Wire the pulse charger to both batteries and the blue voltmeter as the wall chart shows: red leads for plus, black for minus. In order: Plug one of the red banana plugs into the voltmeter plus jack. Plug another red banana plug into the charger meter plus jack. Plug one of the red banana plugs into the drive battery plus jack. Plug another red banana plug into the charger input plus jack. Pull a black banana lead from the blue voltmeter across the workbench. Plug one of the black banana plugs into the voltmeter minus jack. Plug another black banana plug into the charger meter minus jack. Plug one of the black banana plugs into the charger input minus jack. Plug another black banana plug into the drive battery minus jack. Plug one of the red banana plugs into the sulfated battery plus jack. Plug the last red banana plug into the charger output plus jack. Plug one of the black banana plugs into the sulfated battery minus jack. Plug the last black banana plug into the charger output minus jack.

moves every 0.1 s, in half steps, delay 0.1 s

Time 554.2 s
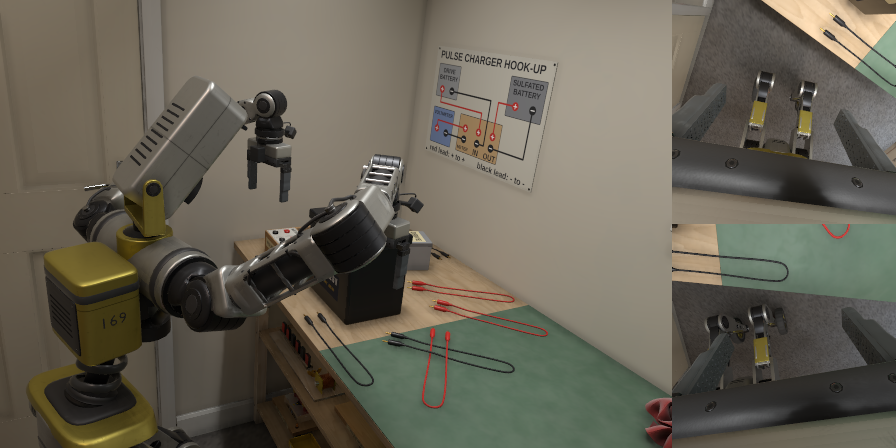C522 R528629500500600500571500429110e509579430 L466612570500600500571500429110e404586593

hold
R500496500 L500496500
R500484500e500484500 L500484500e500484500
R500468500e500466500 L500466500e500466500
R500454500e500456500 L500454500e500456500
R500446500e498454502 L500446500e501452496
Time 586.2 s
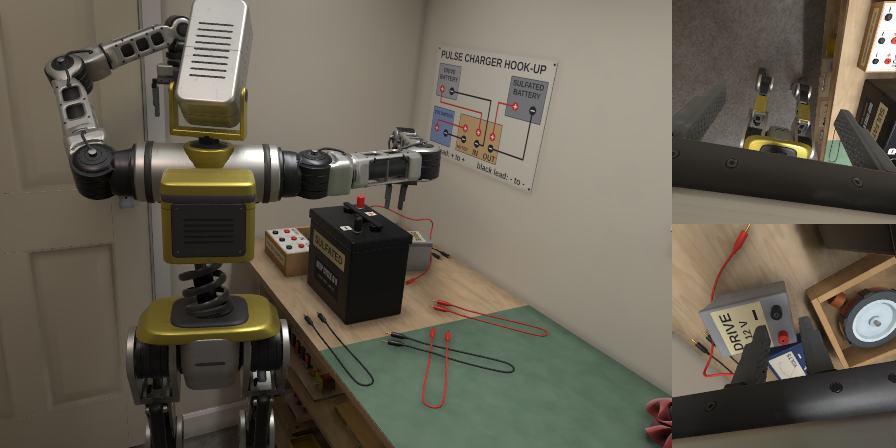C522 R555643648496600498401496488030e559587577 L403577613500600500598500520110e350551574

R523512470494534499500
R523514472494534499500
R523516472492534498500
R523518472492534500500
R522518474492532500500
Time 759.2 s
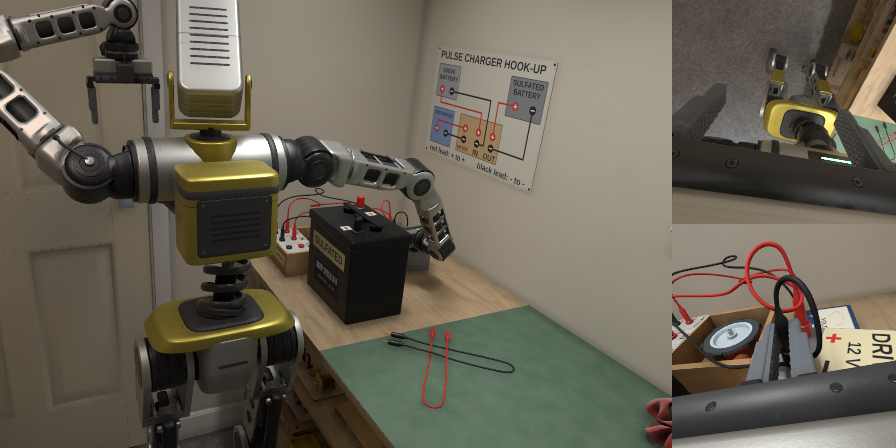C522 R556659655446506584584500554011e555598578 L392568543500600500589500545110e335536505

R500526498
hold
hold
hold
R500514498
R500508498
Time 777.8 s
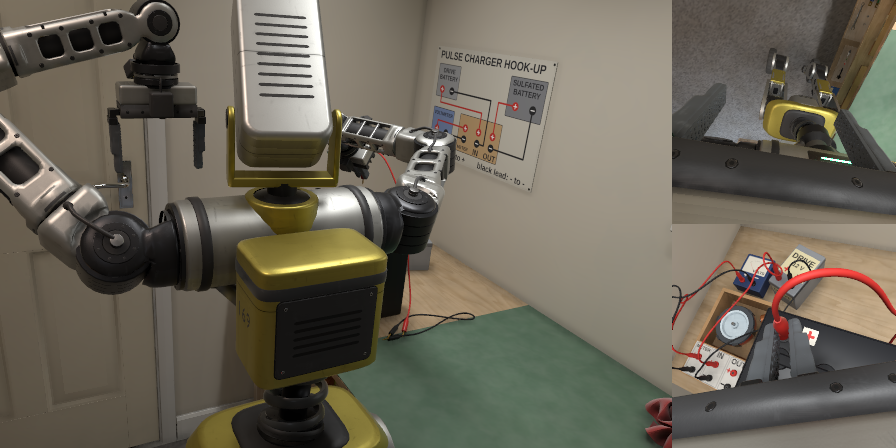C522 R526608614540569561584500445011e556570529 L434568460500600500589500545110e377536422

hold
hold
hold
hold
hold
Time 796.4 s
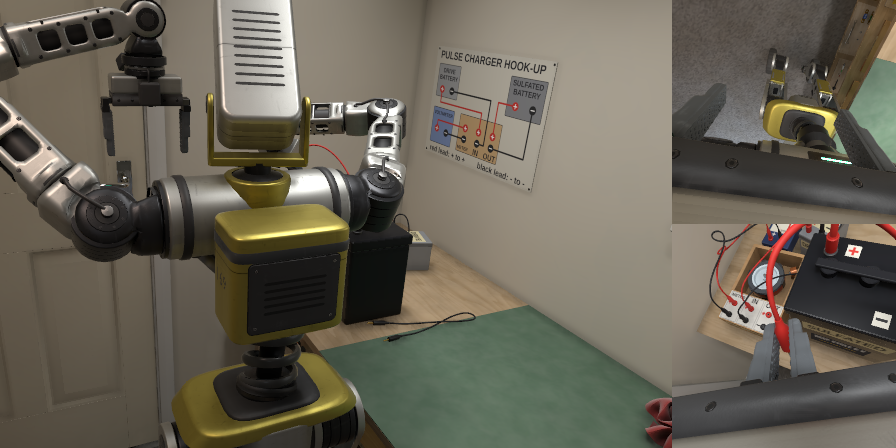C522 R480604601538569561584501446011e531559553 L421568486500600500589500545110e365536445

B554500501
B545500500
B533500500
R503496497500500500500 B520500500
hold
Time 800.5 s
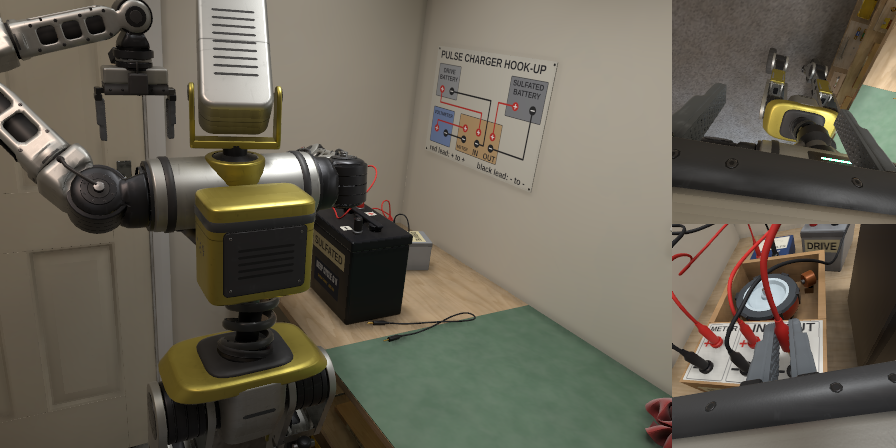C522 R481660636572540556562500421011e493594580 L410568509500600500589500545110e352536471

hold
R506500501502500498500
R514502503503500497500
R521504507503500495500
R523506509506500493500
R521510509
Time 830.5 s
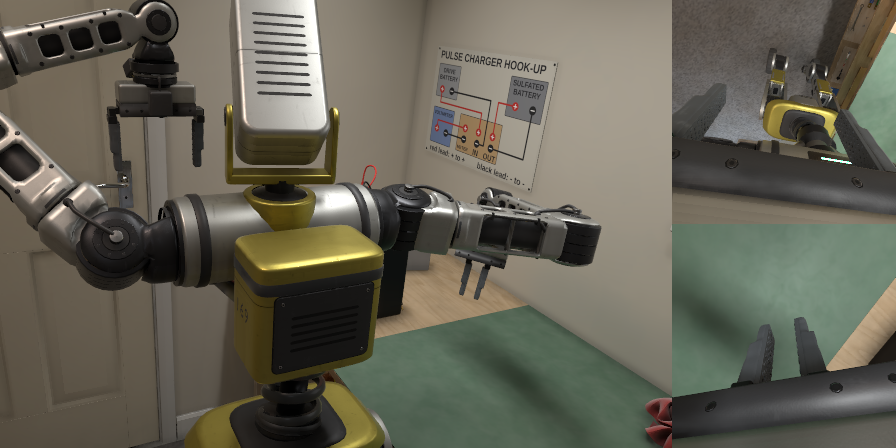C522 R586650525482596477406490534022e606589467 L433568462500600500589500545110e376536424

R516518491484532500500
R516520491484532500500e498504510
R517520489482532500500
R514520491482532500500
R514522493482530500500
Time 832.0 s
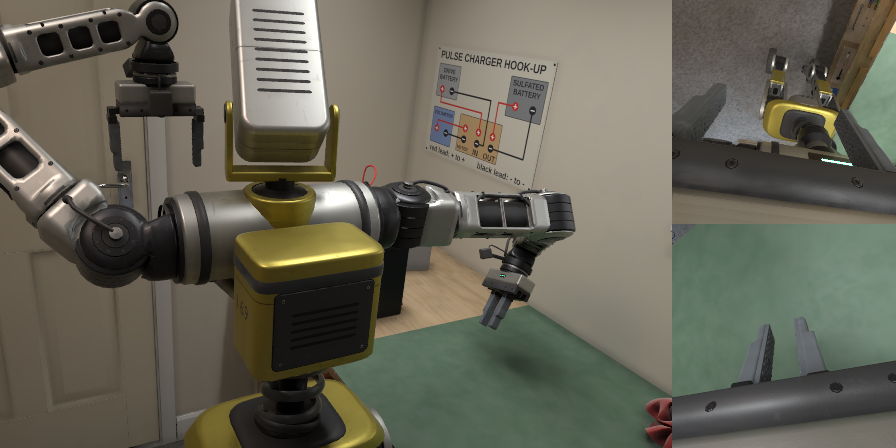C522 R598666521456578456466531589022e603586485 L433568462500600500589500545110e376535424

R518510510482528488500
R519508515481528485500
R520506519483528486500e472506551
R517504516486522489500
R512502511490514491500e482512527
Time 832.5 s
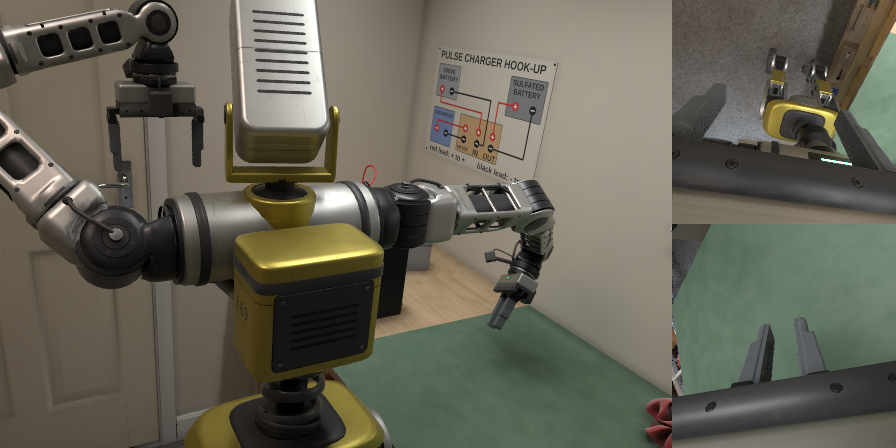C522 R603668525453576455494549587022e597586499 L433569462500600500589500545110e376535424

R505500507495508497500
hold
hold
hold
B503500500
B511500500
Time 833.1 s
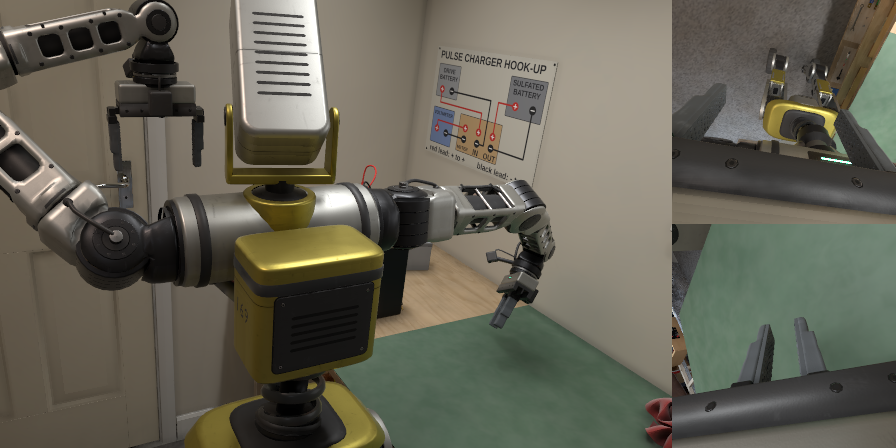C522 R604668526452575454499552586022e594587503 L433568462500600500589500545110e376536424

B523500500
B535500500
B545500500
B553500500
B559500500
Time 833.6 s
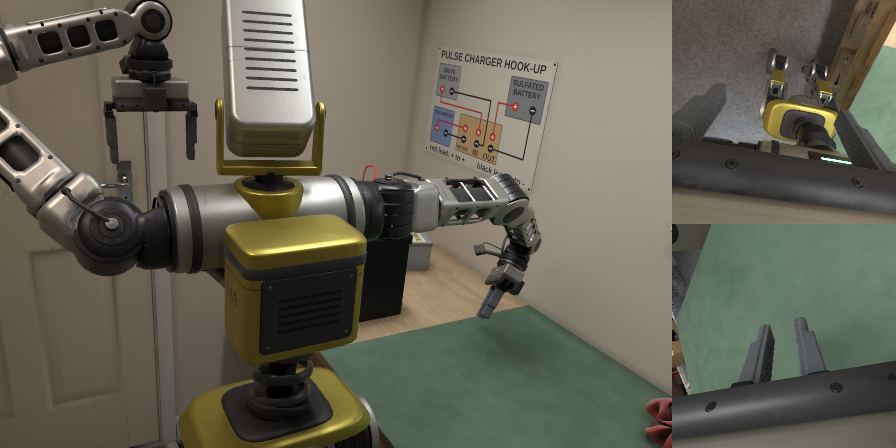C522 R598668538452575454499552586022e588587515 L427568474500600500589500545110e370536437

B563500500
B566500500
B566500500
B563500500
B558500500
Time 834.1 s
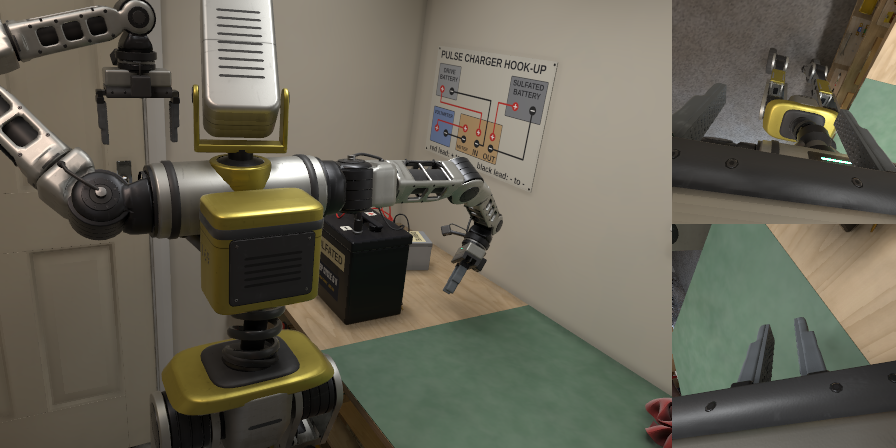C522 R582668569452575454499552586022e572587545 L411568505500600500589500545110e354536467

B551500500
B543500500
B533500500
B521500500
B509500500
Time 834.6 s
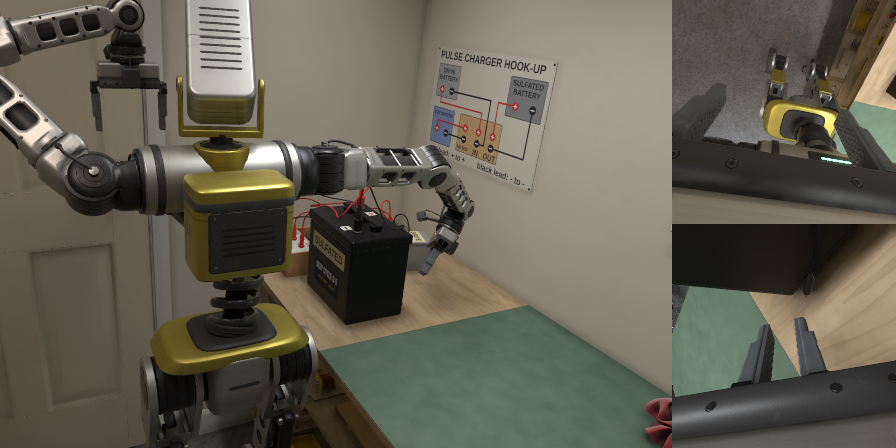C522 R570668592453575454499552585022e561587569 L399569529500600500589500545110e342536490

hold
hold
hold
hold
hold
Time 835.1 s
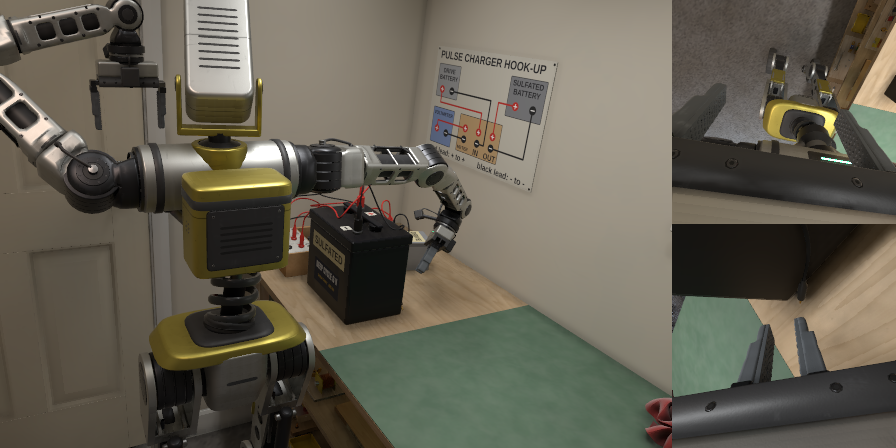C522 R570668594452575454499552586022e560587571 L399568530500600500589500545110e341536492

hold
R494512507497504497500
R489526512494508492500
R481536512492510490500
R478542505490512490500e485524513
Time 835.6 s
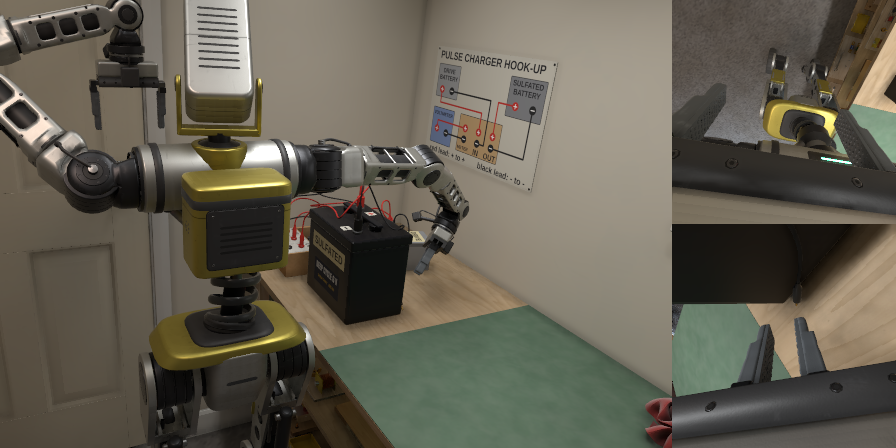C522 R568671595453575454503554584022e558589574 L399568530500600500589500545110e341536492

R478544497490512490500
R480542487492510490500
R480532487495508493500
R487520487497504495500
R494508492498502498500e506500491
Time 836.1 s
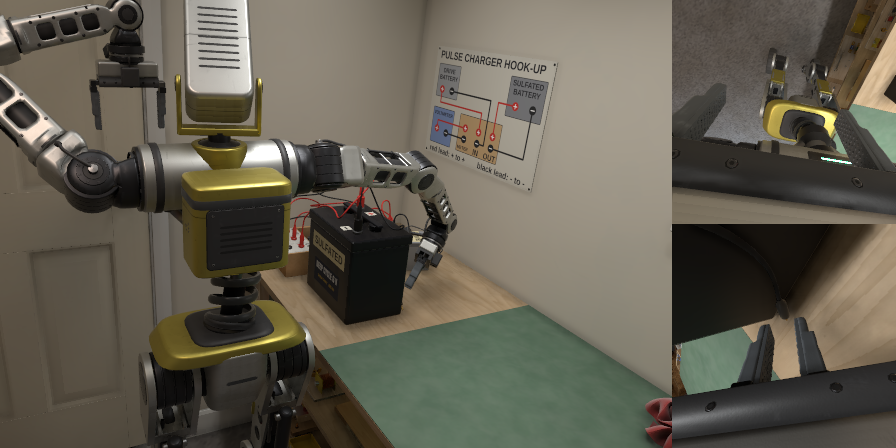C522 R563682594455576452516559579022e555593576 L399568530500600500589500545110e341536492

hold
hold
hold
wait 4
R502500498
hold
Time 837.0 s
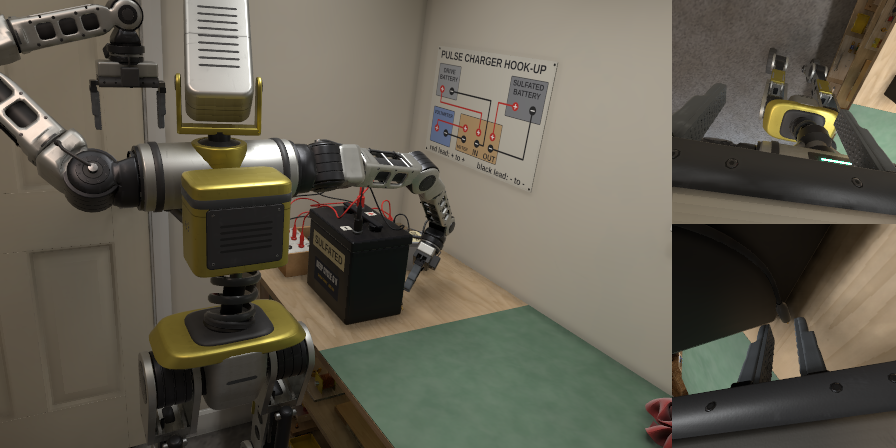C522 R562683593455576452517560578022e556593575 L399568530500600500589500545110e341535492

hold
hold
R497506497
R495512495
R492516490
R491518488
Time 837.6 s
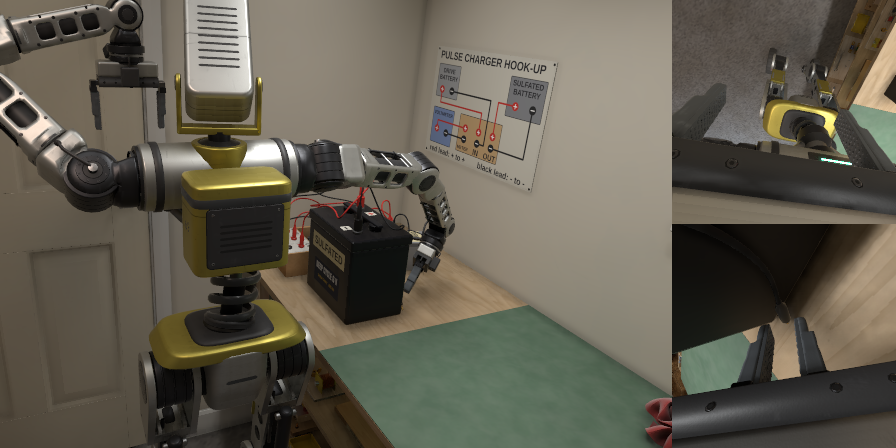C522 R562684592455576452517560579022e556593575 L399568530500600500589500545110e341535492

R491518488
R490518490e503508495
R492516492
R495510493
R497504497
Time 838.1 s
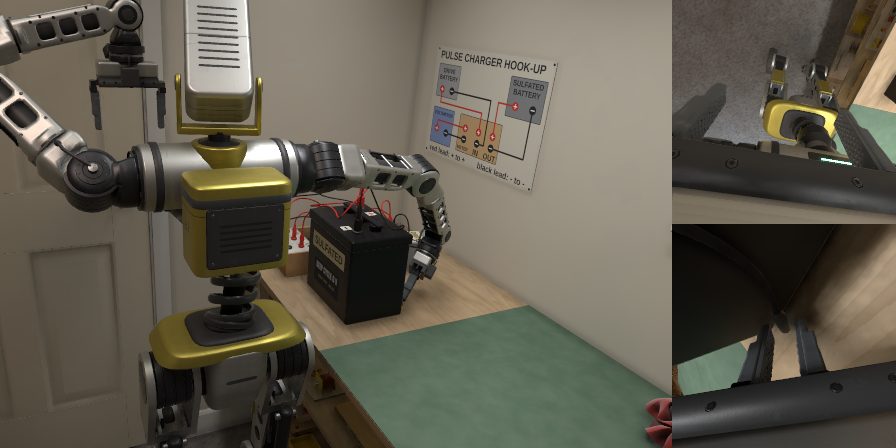C522 R559689589455576452517560578022e556595574 L399568530500600500589500545110e341535492

hold
R500500500
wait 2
R498502500
R496502499
hold
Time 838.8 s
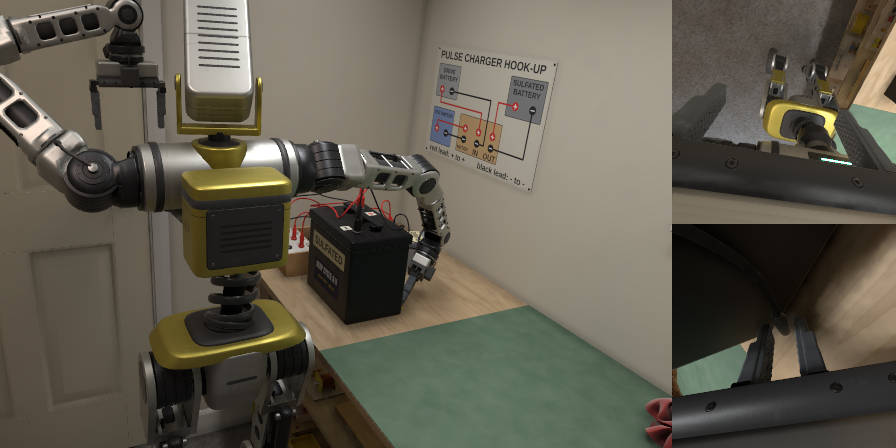C522 R558689589455576452517560579022e556595574 L399568530500600500589500545110e341535492

hold
hold
R500500500500502500478
hold
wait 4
R514482509
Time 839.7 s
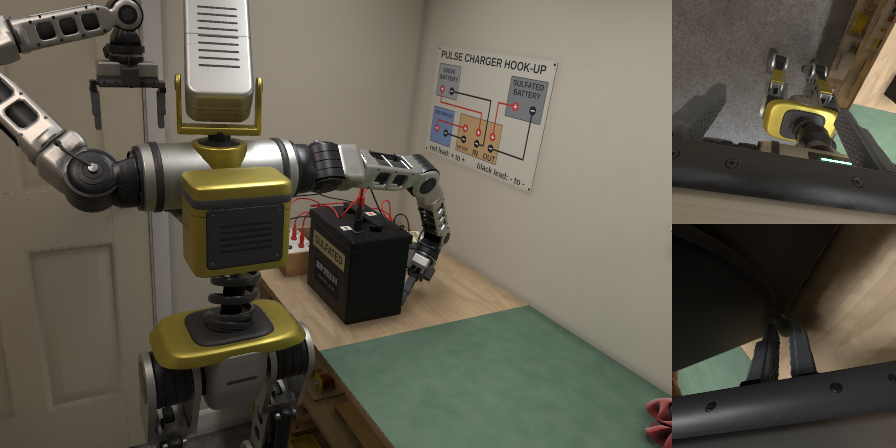C522 R558689589455576453518560578012e557594574 L399568530500600500589500545110e341535492

R526462520
R531442526502498502500
R527432527505498505500
R512436527514494509500
R494446527524490514500
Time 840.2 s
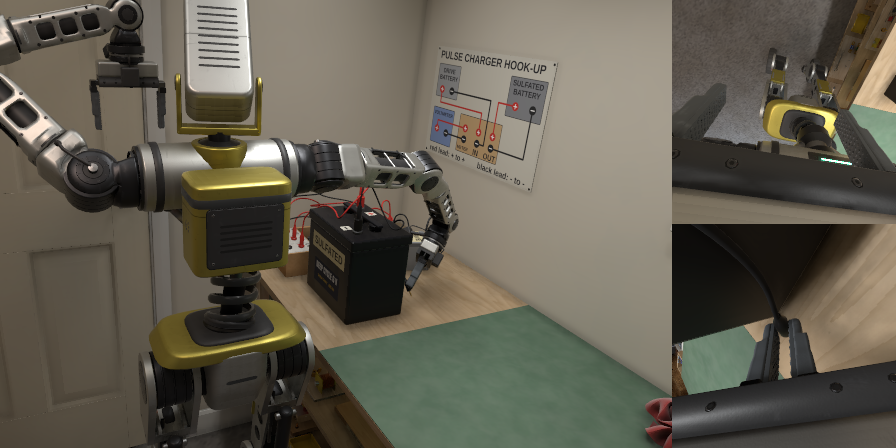C522 R564678594454576454516558580012e558591572 L399568530500600500589500545110e341535492

R482454533529490519500
R477456538529490519500
R473460545529490519500
R472464549529490519500
R472468551529490519500
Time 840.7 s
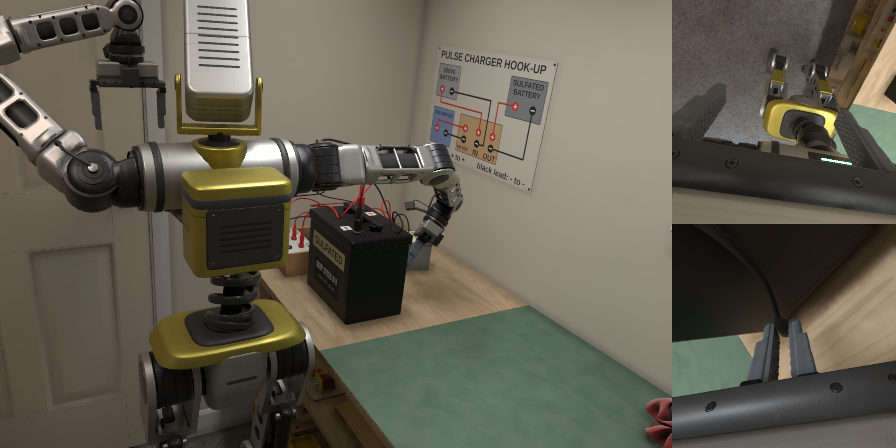C522 R560665603446578468500538592012e563585565 L399568530500600500589500545110e341535492

R472468553531490519500
R469468555531490519500
R469466555529492519500
R470464553529490517500
R472462549529490517500
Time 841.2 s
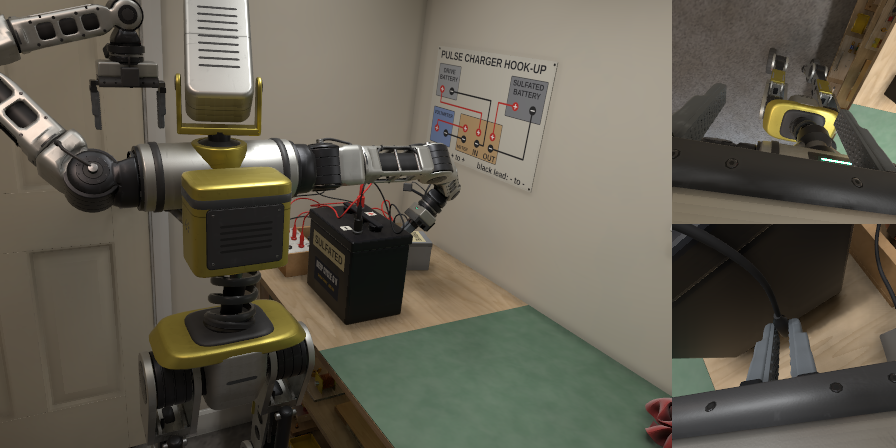C522 R552656618435574484487511599012e562584566 L399568530500600500589500545110e341535492

R473458545529490519500
R477454540529490519500
R480450534531490517500
R483444531531492517500
R484438527531494517500
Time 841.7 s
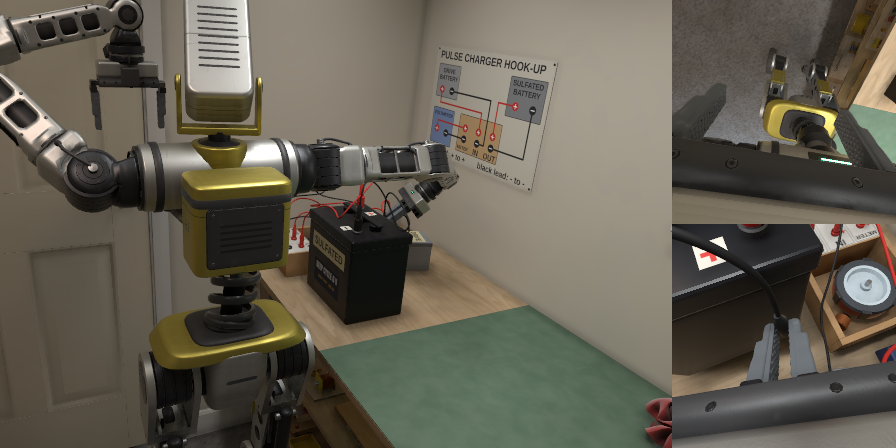C522 R545645629425566496478480596012e562584568 L399568530500600500589500545110e341535492

R482436527531494515500
R480430524531492515500
R481426522531492515500
R483424521531494515500
R486424517531494515500
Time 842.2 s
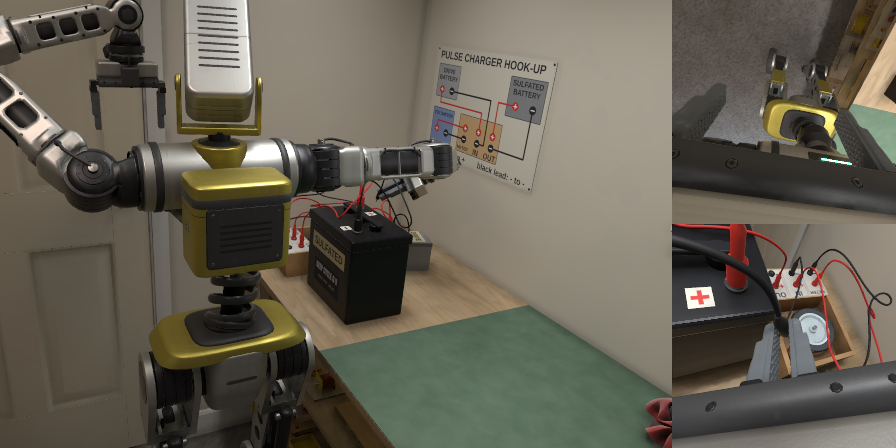C522 R540626636416553508477450584012e563582565 L399568530500600500589500545110e341535492

R488422509533492516500
R487422505533492516500e508504483
R490424500532492513500
R491424496532492511500
R491422494532492511500
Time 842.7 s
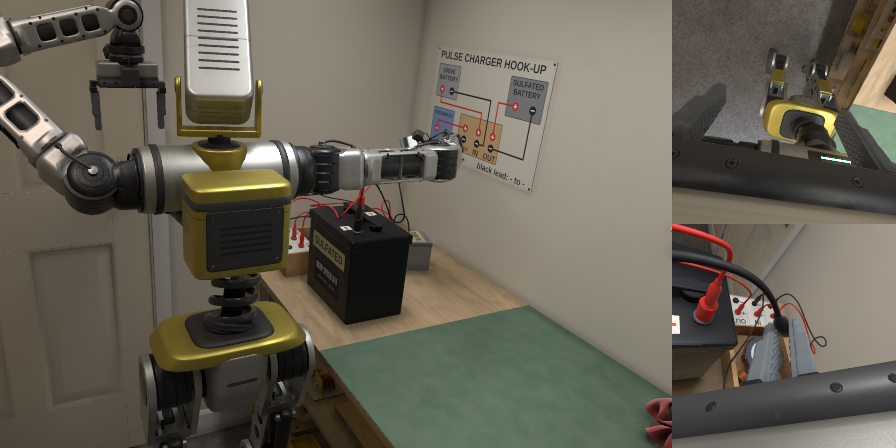C522 R537604639408536516480423561012e566582560 L399568530500600500589500545110e342536492

R490420491532492511500
R490422490535492510500
R491424488535492510500
R491428486533492509500e504508493 Le500498500
R489430483533492509500
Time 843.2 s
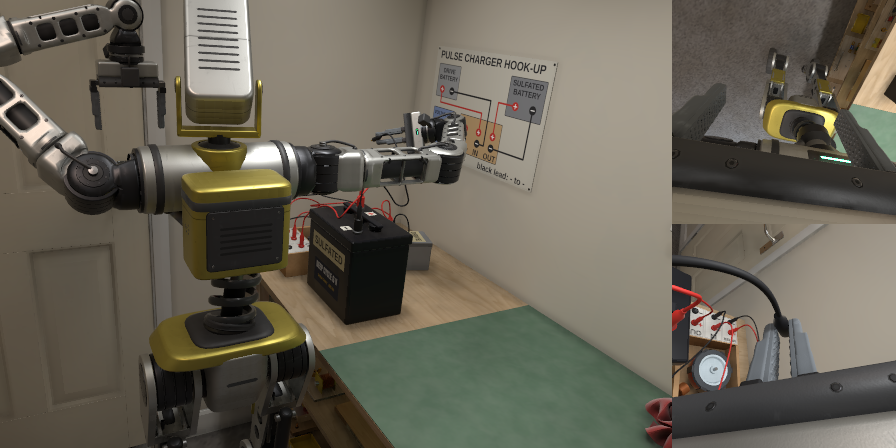C522 R534585636405523519484408535012e567582557 L399568530500600500589500545110e342536492

R489430477533490508500
R488432473534490504500
R489434469534490504500
R488438464534490504500
R486442464534490504500
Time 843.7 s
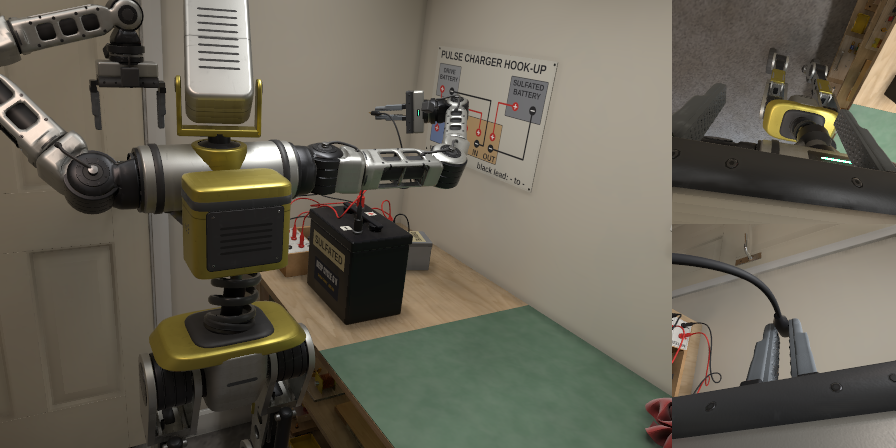C522 R531566630402513516488401503012e568583555 L399568530500600500589500545110e342536492

R485446466534488502500
R483452465533488499500
R480456463533488497500
R475462464534488495500
R470470469532488493500
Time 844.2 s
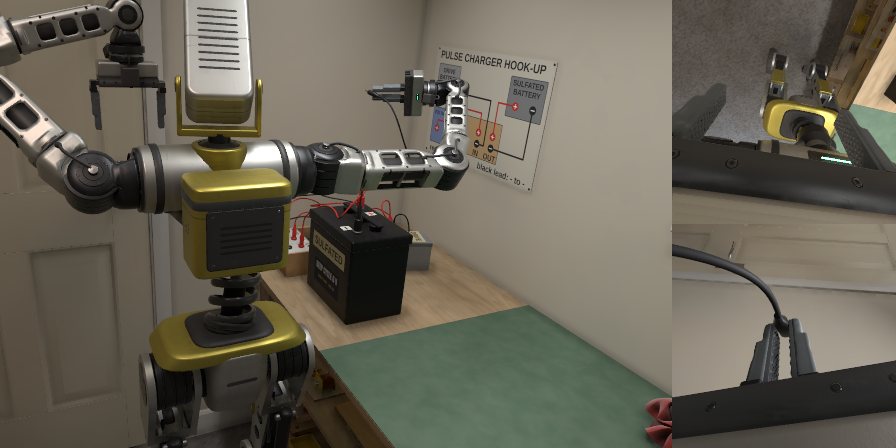C522 R526551619401509508489406467012e568583554 L399568530500600500589500545110e342536492

R463480473531486491500
R464488478527486488500
R476494486516490491500
hold
hold
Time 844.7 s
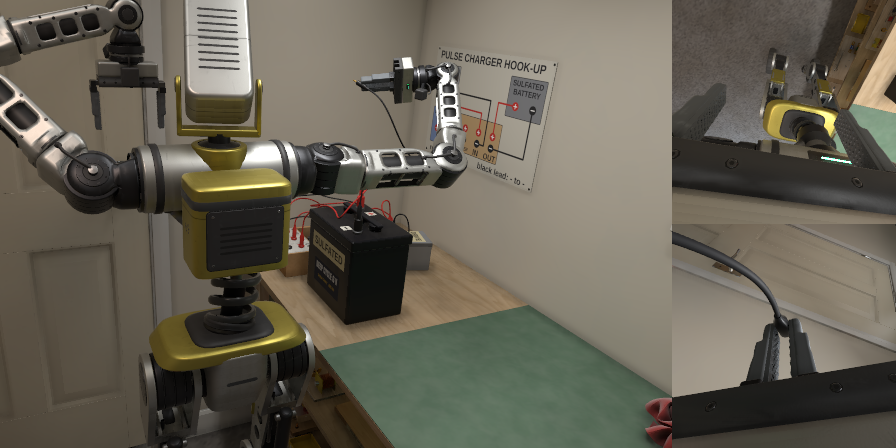C522 R519547613401516500487417446012e567582556 L398568530500600500589500545110e342536492

hold
hold
hold
hold
hold
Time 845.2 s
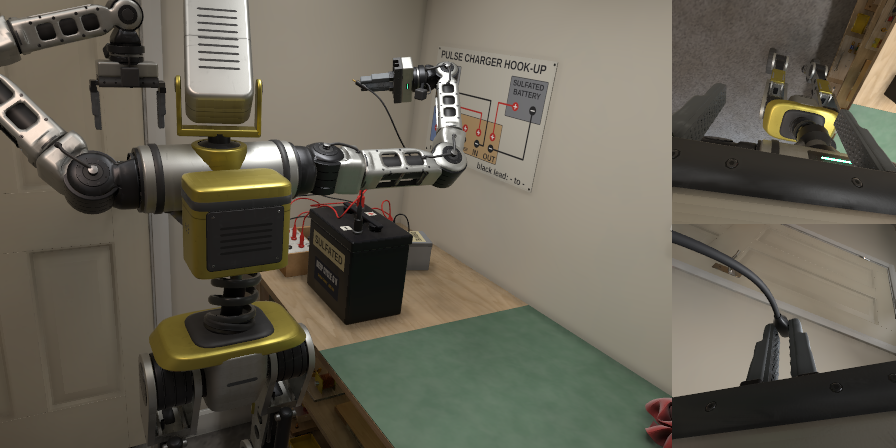C522 R519547613401515500487417446012e567582556 L399568530500600500589500545110e342536492

hold
hold
hold
hold
hold
